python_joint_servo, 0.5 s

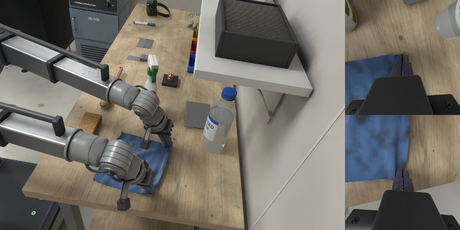R joints 7 141 141 19 -74 -91, 803 -194 28, 32 27 -91, 94 -19 27, 2. L joints -19 171 171 -21 -77 103, 830 -8 28, 32 26 -91, 94 -18 28, 2. Torso joints 656. Camera 837 -596 714, -1 73 -68, 99 12 12
right.servo_j([0.128, 0.141, 0.141, 0.323, -1.284, -1.594])
right.gripper.move(0.002)
left.servo_j([-0.329, 0.171, 0.171, -0.370, -1.346, 1.796])
left.gripper.move(0.002)
torso.move(0.656)

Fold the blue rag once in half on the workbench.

right.servo_j([0.133, 0.076, 0.076, 0.410, -0.931, -1.692])
right.gripper.move(0.000)
left.servo_j([-0.380, 0.108, 0.108, -0.554, -1.042, 1.960])
left.gripper.move(0.000)
